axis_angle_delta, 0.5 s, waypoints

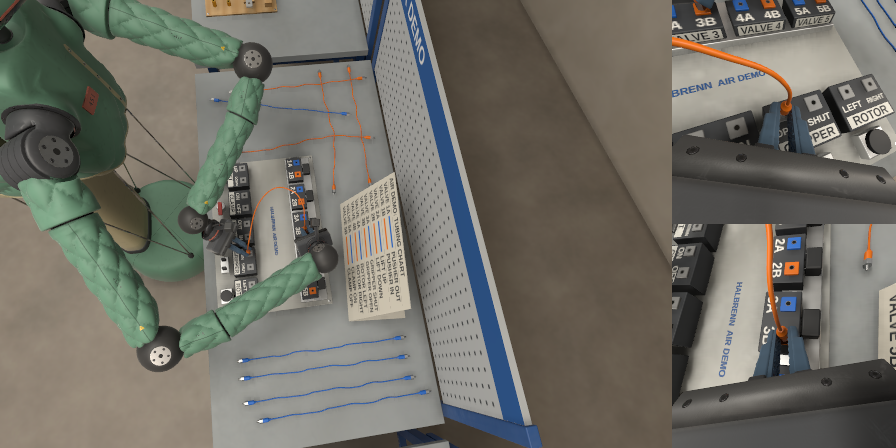R 687 -354 922, -18 67 -72, 97 26 0, 11. L 481 -399 922, 63 -37 -68, -50 -86 0, 11. Base. Camera 645 -789 2295, 10 31 -95, 99 -14 6

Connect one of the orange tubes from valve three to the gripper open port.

right position: 0.0 0.0 0.1; rotation: -0.82 -0.51 -0.26 0.3; gripper: 2.4
left position: 0.1 0.0 0.0; rotation: -0.89 -0.45 0.00 0.3; gripper: 2.1
base: 0.0 0.0 0.0
